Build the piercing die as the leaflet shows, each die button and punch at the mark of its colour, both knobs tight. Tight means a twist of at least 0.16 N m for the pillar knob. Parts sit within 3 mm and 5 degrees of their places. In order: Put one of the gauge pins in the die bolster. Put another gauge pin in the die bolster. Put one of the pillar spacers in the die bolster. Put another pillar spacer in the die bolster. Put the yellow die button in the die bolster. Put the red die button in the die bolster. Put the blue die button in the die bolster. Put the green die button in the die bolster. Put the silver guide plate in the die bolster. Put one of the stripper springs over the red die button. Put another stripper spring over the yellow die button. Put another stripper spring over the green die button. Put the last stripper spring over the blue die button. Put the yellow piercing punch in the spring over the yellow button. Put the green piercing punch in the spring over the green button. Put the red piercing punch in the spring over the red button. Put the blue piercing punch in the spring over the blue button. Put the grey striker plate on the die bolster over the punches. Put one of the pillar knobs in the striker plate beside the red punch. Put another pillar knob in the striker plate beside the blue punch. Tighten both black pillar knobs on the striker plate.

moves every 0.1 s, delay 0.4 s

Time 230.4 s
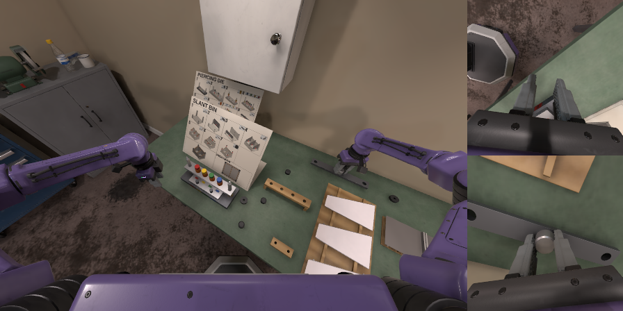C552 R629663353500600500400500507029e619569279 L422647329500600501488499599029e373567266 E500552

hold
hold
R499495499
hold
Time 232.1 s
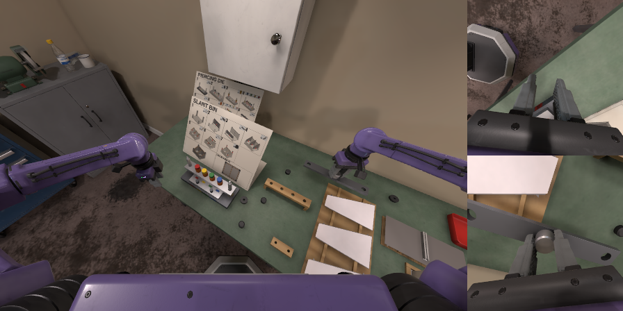C552 R607646336501600500400501507029e629562260 L422647329500600501488499599029e373567266 E500552

R435476484499499500500
R434476487e476469530
R433477490
R432480493500499501500
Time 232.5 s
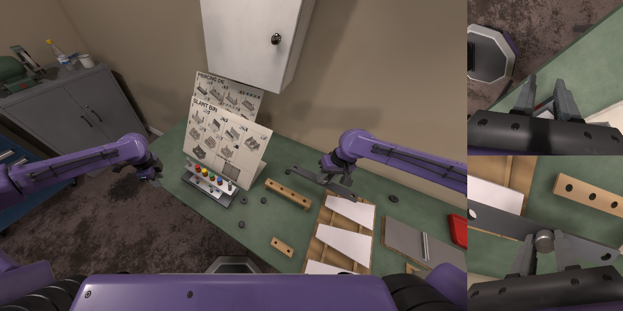C552 R587639327501600500400501507029e629559259 L422647329500600501488499599029e373567266 E500552

R432485496
R431490500e453477540
R430495503e448484542
R429498506e445489541
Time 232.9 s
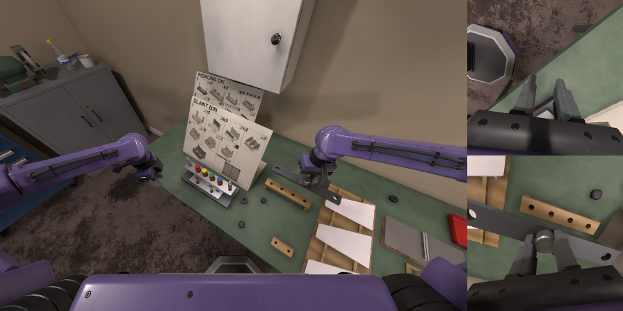C552 R565632322501600499400501507029e622548268 L422648329500600501488499599029e373567266 E500552

R429499508500499501500e442492537
R429499510e441496533
R429498512e439501530
R430498515e438505526
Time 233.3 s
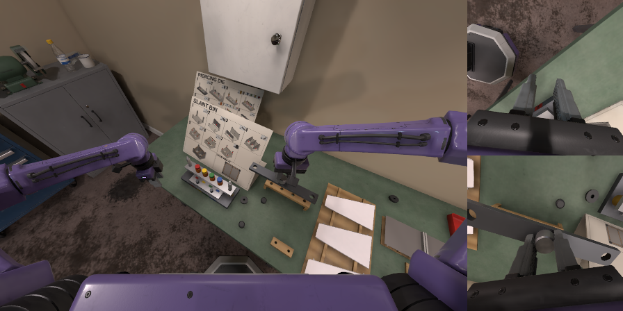C552 R542629322501600500400501506029e606539281 L422648329500600501488499599029e373567266 E500552

R431498517e438509522
R432498519e439514519
R432497520500499501500
R433497521
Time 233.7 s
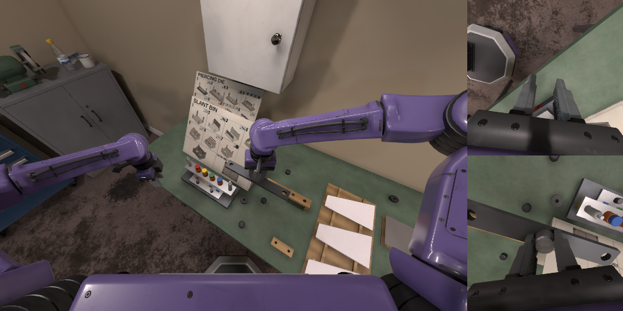C552 R519630325501600499400501505029e586538293 L422648329500600501488499599029e373567266 E500552

R436498521
R445498518e447523504
R458498514e462521502
R474498508e478514500
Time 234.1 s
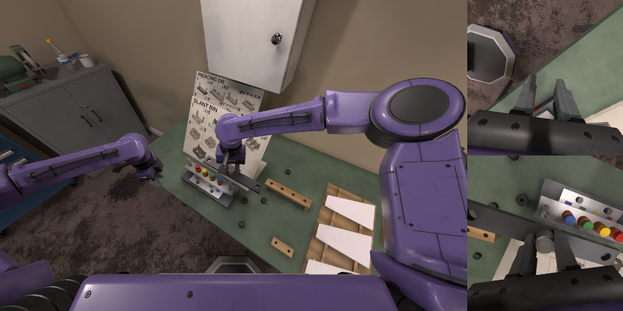C552 R496630332501600499400501505029e565542300 L422647329500600501488499599029e373567266 E500552

hold
hold
hold
hold
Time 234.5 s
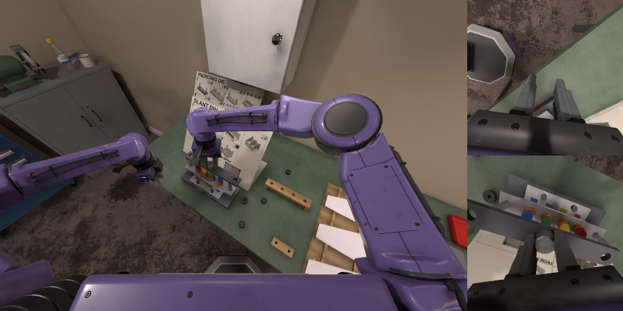C552 R477630338501600499400501504029e547549302 L422648329500600501488499599029e374567266 E500552

hold
hold
hold
R500496499
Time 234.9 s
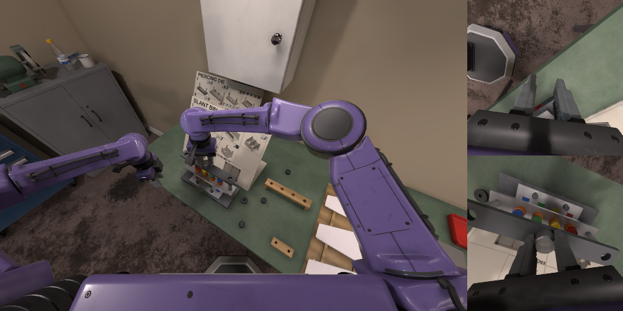C552 R473631340500600499400500504029e544551302 L422648329500600501488499599029e373567266 E500552

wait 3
R500500498
R500504498
R500509498
R500512499
